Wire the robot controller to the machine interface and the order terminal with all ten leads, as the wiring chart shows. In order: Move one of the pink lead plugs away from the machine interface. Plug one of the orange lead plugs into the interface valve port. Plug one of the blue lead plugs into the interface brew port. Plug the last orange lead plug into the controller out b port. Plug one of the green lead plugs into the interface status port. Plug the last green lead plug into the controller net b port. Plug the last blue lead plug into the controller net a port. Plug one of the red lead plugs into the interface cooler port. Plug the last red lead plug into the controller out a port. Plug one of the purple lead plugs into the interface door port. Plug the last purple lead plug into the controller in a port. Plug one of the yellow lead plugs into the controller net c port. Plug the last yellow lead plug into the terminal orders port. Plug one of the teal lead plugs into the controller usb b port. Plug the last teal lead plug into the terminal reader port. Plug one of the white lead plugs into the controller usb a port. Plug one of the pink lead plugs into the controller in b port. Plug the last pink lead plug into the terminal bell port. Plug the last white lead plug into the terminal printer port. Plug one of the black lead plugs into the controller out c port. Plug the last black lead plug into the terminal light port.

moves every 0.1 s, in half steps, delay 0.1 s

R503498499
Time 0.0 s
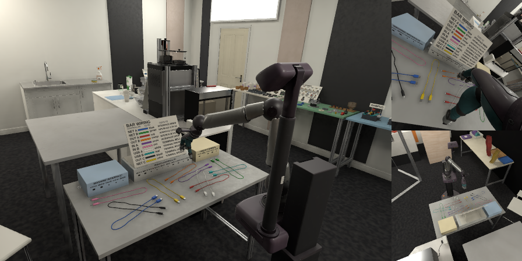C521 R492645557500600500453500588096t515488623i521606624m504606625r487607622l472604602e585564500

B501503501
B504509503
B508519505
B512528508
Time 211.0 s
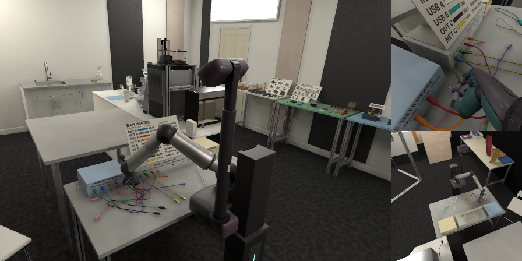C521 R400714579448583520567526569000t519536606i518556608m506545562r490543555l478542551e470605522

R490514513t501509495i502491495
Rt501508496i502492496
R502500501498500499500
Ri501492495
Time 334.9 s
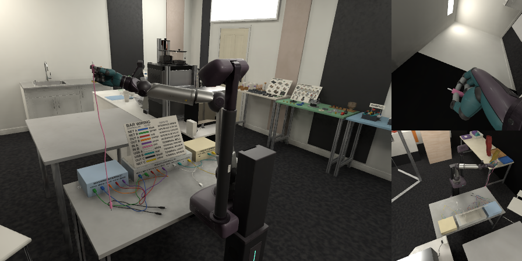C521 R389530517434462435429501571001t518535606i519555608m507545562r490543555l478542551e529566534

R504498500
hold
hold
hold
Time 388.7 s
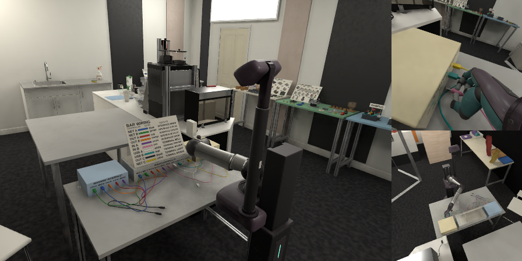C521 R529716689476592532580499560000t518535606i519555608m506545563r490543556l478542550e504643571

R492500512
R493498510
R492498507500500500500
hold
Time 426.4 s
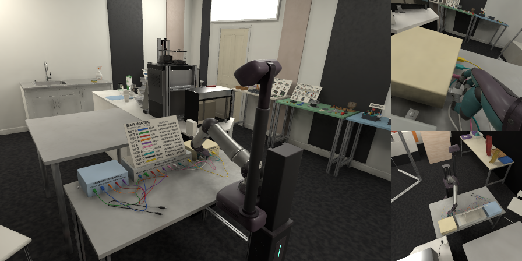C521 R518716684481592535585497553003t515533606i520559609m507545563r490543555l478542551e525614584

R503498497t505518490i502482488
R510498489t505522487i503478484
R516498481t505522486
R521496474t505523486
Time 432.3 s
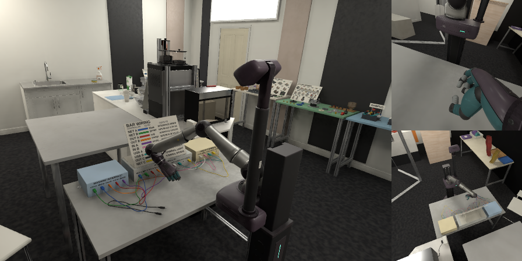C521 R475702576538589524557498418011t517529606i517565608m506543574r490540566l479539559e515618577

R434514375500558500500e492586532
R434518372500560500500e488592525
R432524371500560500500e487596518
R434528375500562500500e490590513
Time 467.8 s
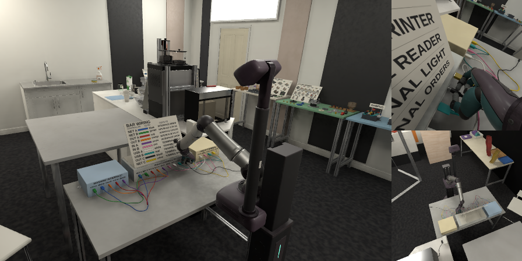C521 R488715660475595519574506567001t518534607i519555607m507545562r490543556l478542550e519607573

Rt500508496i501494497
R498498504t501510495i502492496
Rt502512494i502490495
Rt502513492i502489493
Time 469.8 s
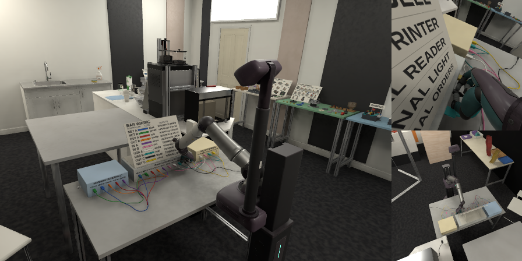C521 R486715661475595520577507564001t517535607i519556608m507545562r490543556l478542550e520609576

hold
hold
R503492495t503517489i503484490
R515484483t501504498i501496498
R531462470500504500500t500498500i500501500
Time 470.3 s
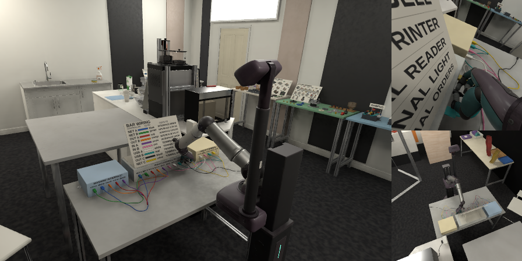C521 R486715661475595520577507564001t517535607i519556609m507545562r490543556l478542550e520608575

R552440460500510500500t499496500i499503499
R580428460502522501500t499494499i499508499m500500501r500499501l500500501
R606438465504534502500t500496500i499507500m500499505r500498504l500498504
R626454475504548500500t500499500m500498507l501497504
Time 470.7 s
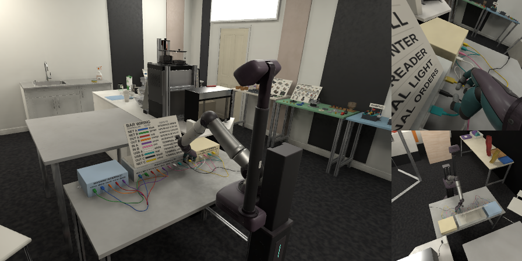C521 R496705655476594523582506557008t517530607i518561608m507545563r490543556l478542551e525596569

R635468481504556500500m500498507r500498506l501499503
R642480489504562500500t500501500m500500506r500499504l501498503e521480498
R646488495504564500500m500500505r500500504l501498503e530488516
R648496500505566498500r500501503l501499503e533496529
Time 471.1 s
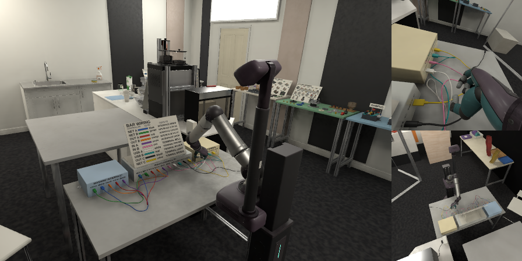C521 R520700653485593533596506527008t517531607i518563608m507543572r490540562l479539556e530590567

R647500502503566497500r500500502e542502542
R645502501503566497500r500500502e543506546
R645504501503566497500l500500501e552508550
R642506502504566495500r500499501e555516556
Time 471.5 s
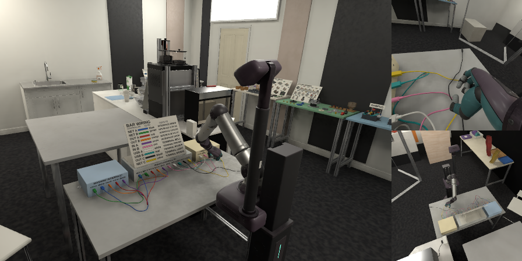C521 R547700653501592538599504486008t517531607i518563608m507543574r490541565l479538558e538591575

R640510507504566495500e565524563
R641512510504566495500l500501501e572530569
R643514511504568495500e583534569
R641520510503568495500e592546573
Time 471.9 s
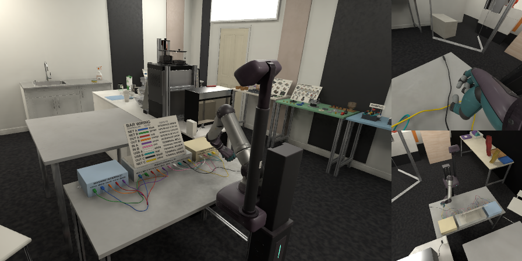C521 R573701655519591537585503447008t517531607i518563608m507543574r490540566l479539559e551595587

R635526512503568495500e601558573
R633530513501568494500e610570571
R628534513501568494500e613582566
R617542510500564496500e608590557
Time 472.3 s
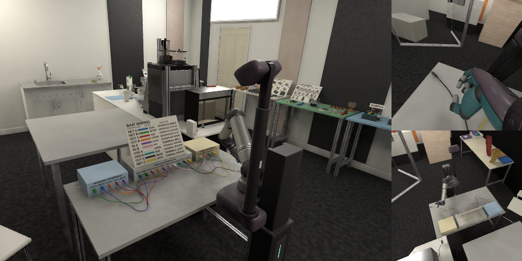C521 R598706657536590525555501417008t517531607i518563608m507543574r490540566l479539560e570607600

R600548509500556496500e596594545
R573546505502542496500e571582533
R550538501502528496500
R525522498501514498500
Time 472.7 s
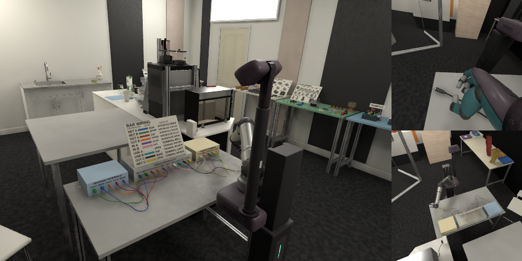C521 R615714659545589512526500403008t517531607i518563608m507543574r490540566l479539560e584621607

hold
hold
hold
hold
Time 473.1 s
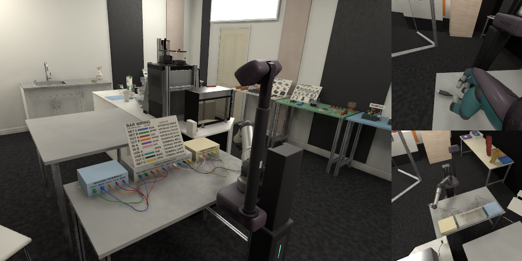C521 R617716659546588510522500402008t517531607i518563608m507543574r490540566l479539560e585623607

hold
R497496497
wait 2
R497498497
hold
R499498497
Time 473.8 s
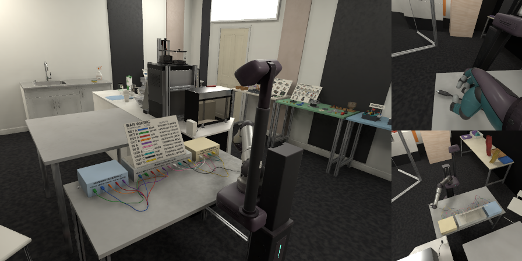C521 R617716659546588510522500402008t517531607i518563608m507543574r490540566l479539560e584623607

hold
R507500499t500497500i499503500
R518502504500498500500
R534508507500494500500
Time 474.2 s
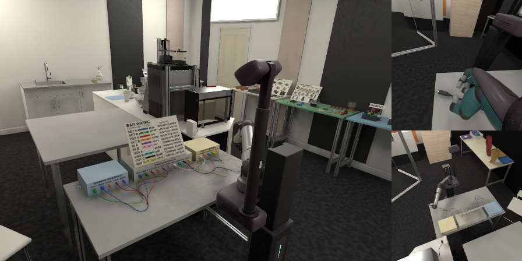C521 R618716659546588510522500402011t517529607i517566608m507543574r490540566l479539560e585623607

R548518507500490500500
R546530506500490500500
R529540505
R512538503
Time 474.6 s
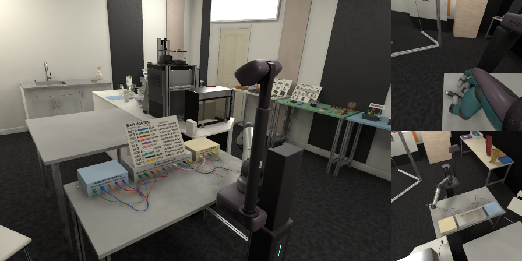C521 R625721661545589512527499404012t517528607i517566608m507543574r490540566l479539560e588627608

R502530501
R501518498
hold
hold
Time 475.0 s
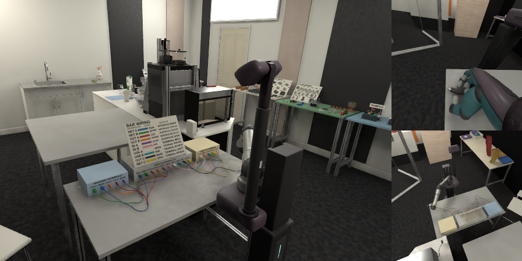C521 R626725661545588512527500404012t517528607i517566608m507543574r490540566l479539560e588631609

hold
Rt501505500i501495500
Rt500505500
Ri501495500
Ri501495500
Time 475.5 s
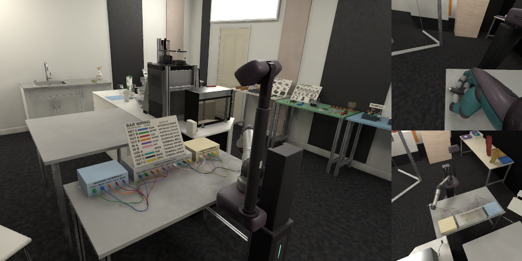C521 R626726661545588512527500404005t518532606i518562608m507543574r490540566l479539560e588631609

Ri500495500
R502500496t500497500i500495500
Ri500495500
Rt500503498i500497498
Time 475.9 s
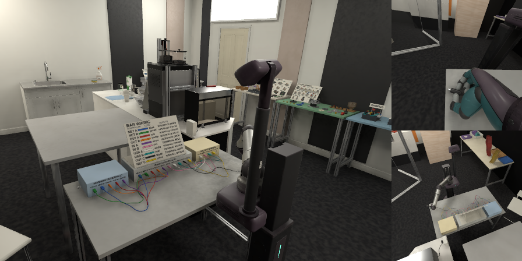C521 R626726661545588512527500404004t518531606i519556608m507543574r490540566l479539560e588631609

Rt501511496i502492495m500500497r500501498l500500498
Rt502517492i503488491r500500497l501500497
Rm500500497
R499498497t501510496i502490495m500500497r500500497l501501497
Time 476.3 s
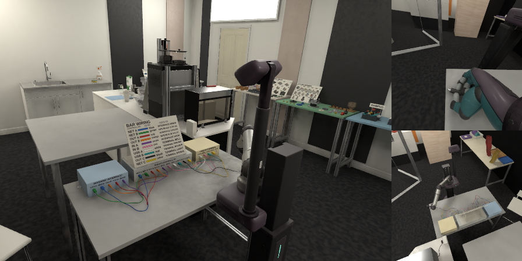C521 R626726661545588512527500404000t518534605i519555607m507543571r490540563l479539557e588631609

R499496497t500507498i501493497m500500497r500500497
R499492497m500500497l500500498
R500488496t500507496i499492495m500500497r500500497l500500498
R500480496m500500497l500500498
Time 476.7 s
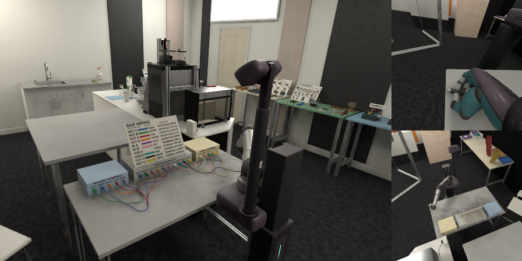C521 R626725661545588512527500404000t517534606i519556608m507544567r490540560l479540554e588630609

R500474496
R500470496m500500497r500501498l500501498
R501472498
R501476498
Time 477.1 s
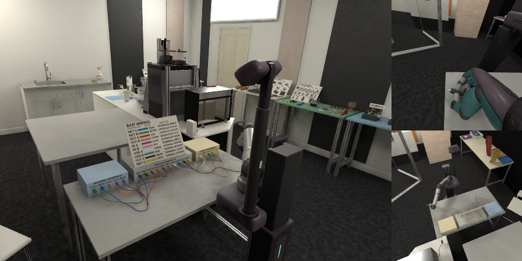C521 R626720661545588513527500404000t517534606i519556608m507544564r490541558l479541552e588626608

R498484499m500501499r499501499l500501499
hold
hold
Rr500501499
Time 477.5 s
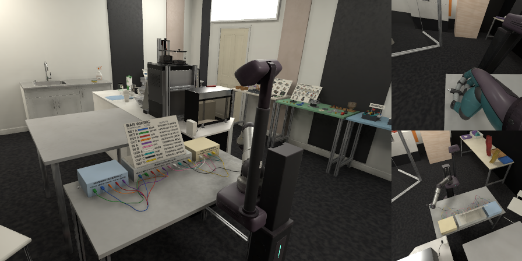C521 R626719661545588512527500404001t517534606i519556608m507544563r490542556l478542551e588625607

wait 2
R488496503503492495500
R475494511508484488500
R452490522512472484500
R437488531516460481500e427468495
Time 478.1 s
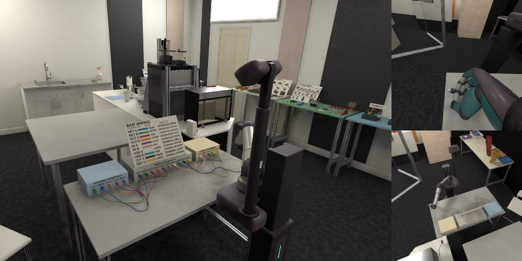C521 R622718663549585520535501406001t517534606i519556608m507544563r490542556l478542551e584623607

R422484541517446483500
R415482546519436487500
R413482550519430493500t502509496i502491495r500501500
R413486550516426499500t502511495i502489494
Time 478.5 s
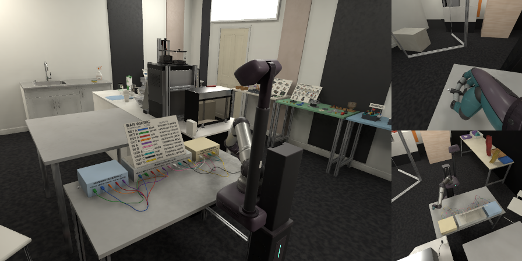C521 R607715673543577546567506426001t518534606i519556608m507544563r490542556l478542551e571615604

R414488548511424505500t502512493i502488492
R416490547507424508500t502514492i501486491
R420488549505426509500t502516490i501485489
R421490552504426511500t502517490i502484489
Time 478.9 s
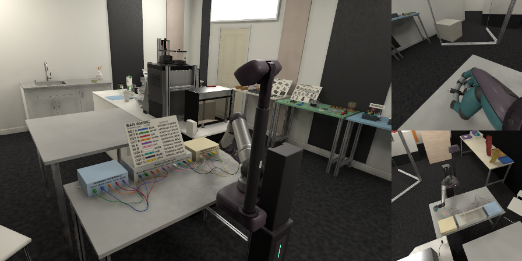C521 R591713682514575564593512465000t518535606i520555608m507544563r490543556l478542551e566607599

R423492552501426512500t503518490i503483489
R425494553499424511500
R427492557496424509500
R428492559493424510500
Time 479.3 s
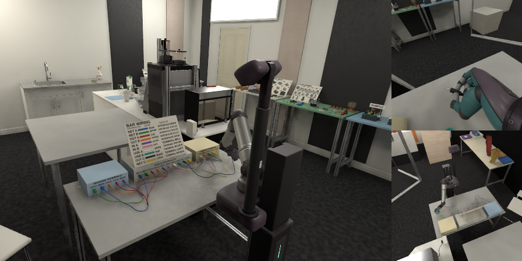C521 R575712692479576562598519510000t518535606i519555608m507544563r490543556l478542551e568603598

R429492564490428508500
R430496567487430505500
R439504564481442498500
R453510560476454491500
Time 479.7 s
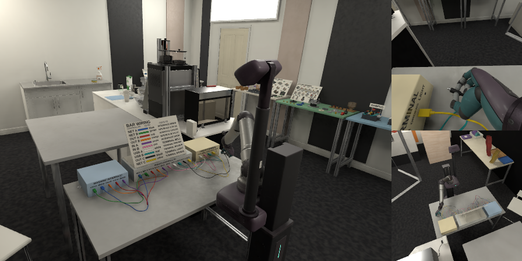C521 R561712703455580541585524547000t518535606i519555608m507544563r490543556l478542551e582609602

R471514544475470488500
R483514527478482490500
R492510512485492493500
Rt501514492i503486491m500501499r500500499
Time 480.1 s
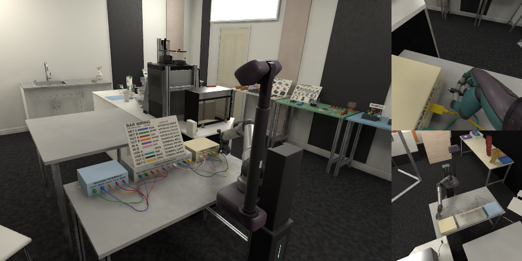C521 R557715709456587523579525556000t519535606i519555608m507544563r490543556l478542551e587622606

Rt500509495i502490494r500501499l500500499
Rt501508496i502491495
hold
Rt501508496
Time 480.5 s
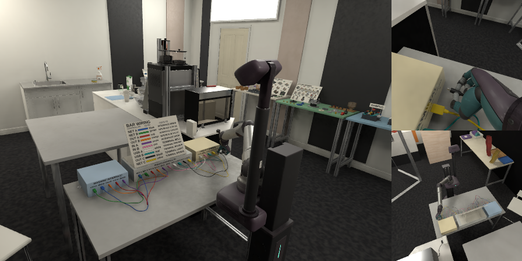C521 R556716709456587522579526556001t518535606i519555609m507545562r490544555l478542550e587622607

R496496500498494499500
R491496505496488498500
R487494509497486497500
R488494512497488497500
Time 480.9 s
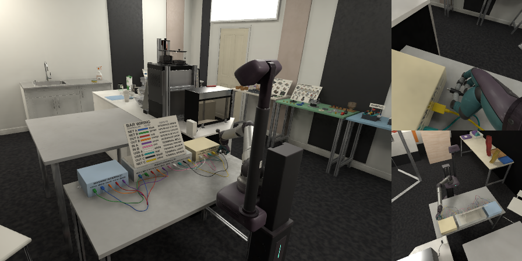C521 R555715710456588518576526559001t519535606i519555609m507545562r490544555l478542550e588624607

R486496511
R490496508
R490496508
R491498509
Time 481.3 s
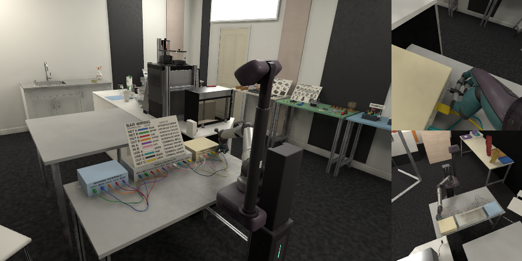C521 R553715712457589516575525562001t519535606i519555609m507545562r490544555l478542550e586627608

hold
Rt501510495i501489493m500500501r500499500l500500501
Rt503512494i502488492
R495496502t503514493i501486491
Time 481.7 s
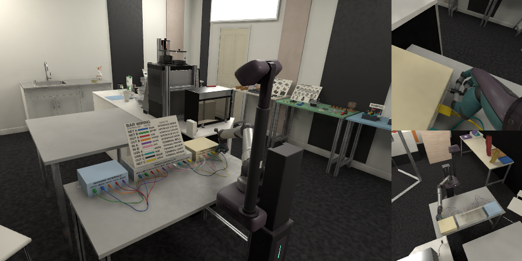C521 R553715712457589516575526561001t516534607i523555609m507545563r490543556l478542551e586628609

Rt504516491i499485489
Rt505517490i503484489l501500500
Rt505518490i504483488
Rt505520488i504482486
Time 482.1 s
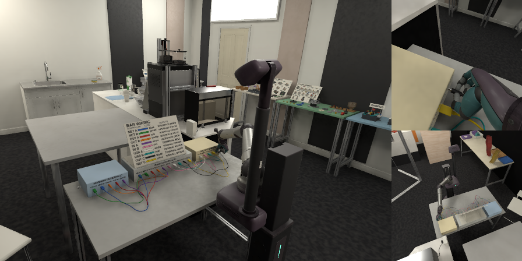C521 R553715712457589516575526562000t517535606i519555608m507545563r490543556l478542551e585628609

R503496495t505523486i505479484
R509496486t505523485i505479483
R516498479
R521500474t503520488i504481486m500500499r499501500
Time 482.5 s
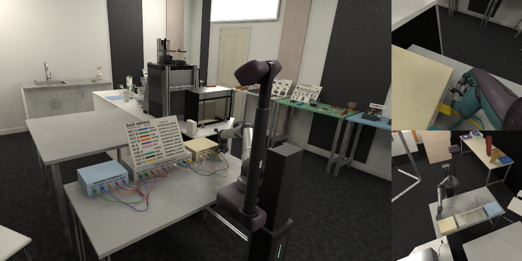C521 R554715711457589516575525562000t518535606i519555608m507545563r490543556l478542551e587626608

R518500475t502515492i503485490m500500498r499501499l500501499
R514498480t502511495i502489493
hold
Rm500500501l500499500
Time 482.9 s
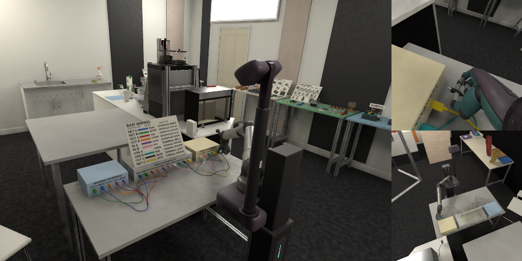C521 R556715708457589516575525562000t518535607i521555609m507545561r489544555l478543550e589623607

hold
hold
R498496499495500496500
R496496500490500493500
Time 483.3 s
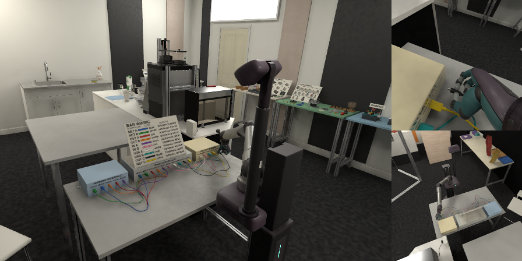C521 R557715708457589515575525561000t518535607i521555609m507546562r489544555l477542550e589623607

R494498504487498490500
R494498504485498489500
R493498506484500486500
R493498506484500488500
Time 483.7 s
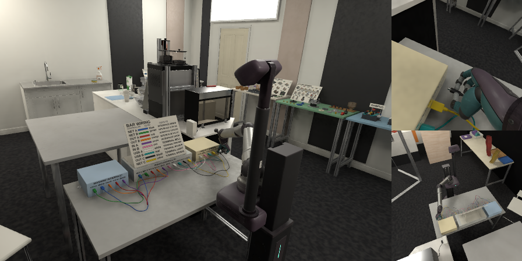C521 R556715708463593507576526560000t518535607i521555609m507546562r489544555l477542550e585628609

R492500507485500489500
R491500509488500492500
R489500510492500494500
R491500509
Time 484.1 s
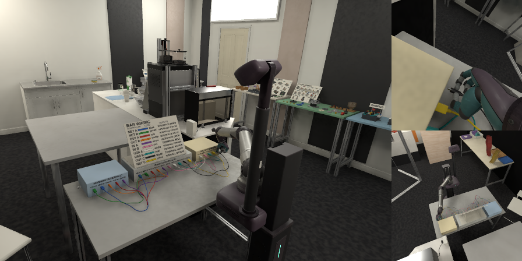C521 R554716710469595499578526557000t518535607i521555609m507546562r489544555l477542550e578636611

R491498509
R492498507t503511494i500488492r500500501l501500501
R494498504
hold
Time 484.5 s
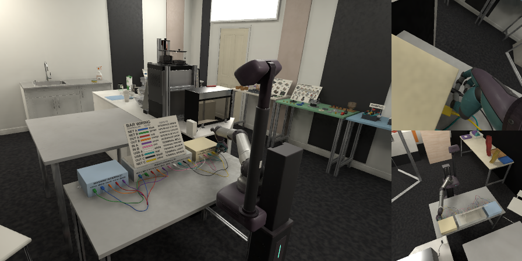C521 R553716712469595499578526557000t518535607i520555609m507546562r489544556l478542551e574640611

Rt503513493
Rt503515491i502486490
Rt503517490i503484489
Rt504521487i504481485
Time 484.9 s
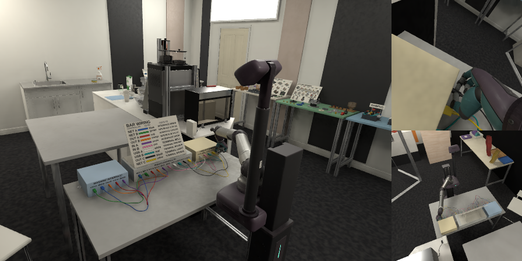C521 R553716712469595499578526557000t519535606i520555609m507546562r490544556l478542551e574640611

R500498500t504524485i504479483
R502496501t504525483i505478482
hold
hold
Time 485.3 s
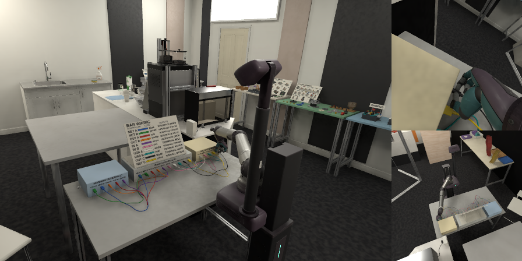C521 R553716712469595499578526557000t518535606i519555608m507546562r490544556l478542551e574640611

R499496502502502501500
R496496505502506501500
R493496506502508501500
R490496507500510500500
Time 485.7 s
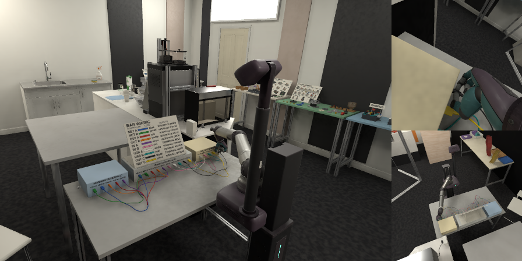C521 R552716712469595500579526556000t518535606i519555609m507546562r490544556l478542551e573642611

R491496509
R491498509
R494498508
hold
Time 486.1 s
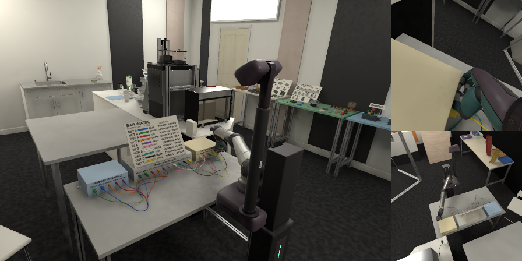C521 R551716714469595500581526553000t516535606i519555609m507546562r490544556l478542551e568647611

hold
hold
R503492493t505519489i504482487
R510484483t502507497i501493496
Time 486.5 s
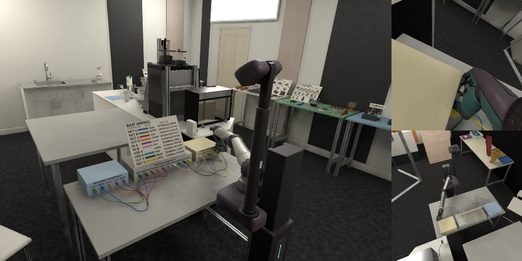C521 R551716714469595501580526553000t516536606i519555609m507546562r490544556l478542551e568647611

R520466472t500499500i500501500
R531448457t499496500i500503500
R547432442t498494500i500504499e569378475
R556428431t500495500i499508499m500499505r500498503l501498502e571374460
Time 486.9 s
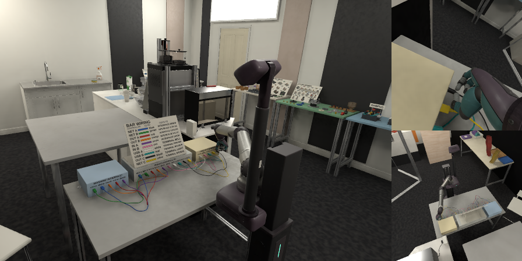C521 R556708708469595501581526553005t516532607i518558609m507546562r490544556l478542551e580629609

R563434421t500498500i499506499m500499506r500499503l500499503
R568438415t501500499m500500506r500499505l501498506
R570440411t501501500m499500506r500499503l500500504
R567440412i500499500m499499505r501497504
